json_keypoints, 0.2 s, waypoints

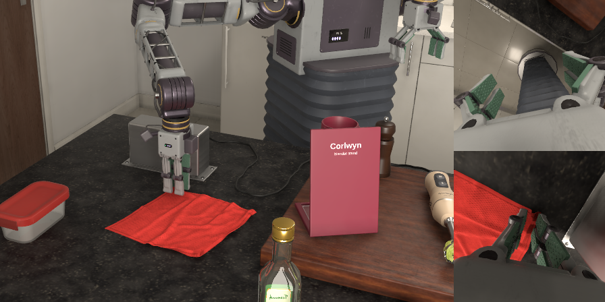R 438 -673 26, -1 0 -100, -71 70 1, 20. L 430 -6 270, 0 0 -100, 0 -100 0, 112. Camera 1790 -1124 761, -84 36 -41, 39 92 2
{"right": {"points": [439.7, -673.5, 146.2, 452.6, -687.3, 26.0, 424.3, -659.3, 26.4]}, "left": {"points": [430.3, -6.7, 390.0, 430.1, -72.5, 269.9, 430.0, 59.5, 270.1]}}

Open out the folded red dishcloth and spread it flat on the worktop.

{"right": {"points": [439.6, -673.9, 143.2, 452.5, -687.7, 23.0, 424.2, -659.7, 23.3]}, "left": {"points": [430.1, -6.7, 390.0, 430.1, -72.6, 270.0, 430.0, 59.4, 270.1]}}
